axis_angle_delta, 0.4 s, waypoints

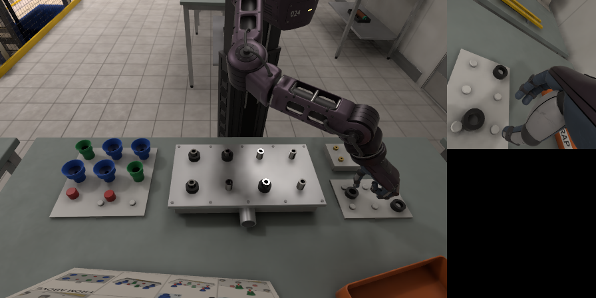R 619 -187 90, -1 1 -100, 84 54 0, 40, tips 13 13 104, 20 65 105, 5 66 105, -8 34 55, -18 33 50. Base. Camera 706 -670 583, -56 38 -74, 53 85 3

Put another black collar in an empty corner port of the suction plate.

position: 6.6 8.9 -4.4; rotation: -0.12 -0.16 -0.98 3.2; gripper: 4.0; thumb: 0.0 0.0 0.0; index: 0.0 0.0 0.0; middle: 0.0 0.0 0.0; ring: 0.0 0.0 0.0; little: 0.0 0.0 0.0
base: 0.0 0.0 0.0
